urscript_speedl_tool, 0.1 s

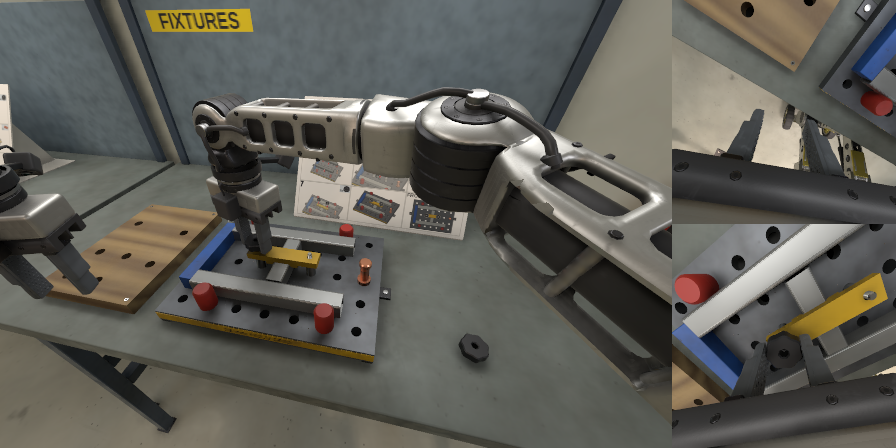R -145 304 348, 0 100 0, 86 0 -51, 36. L -354 262 214, 0 100 0, 99 0 12, 46. Base. Head -6 37. Camera 394, 0 60 80, 100 0 0

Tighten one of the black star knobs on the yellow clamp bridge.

speedl(in_tool([0.000, 0.000, 0.000, 0.03, 0.03, 2.04]), a=5) # right
rq_move(199) # right
speedl(in_tool([0.000, 0.000, 0.000, 0.00, 0.00, 0.00]), a=5) # left
rq_move(149) # left
set_base([0.000, 0.000, 0.00])
set_head([0.00, 0.00])
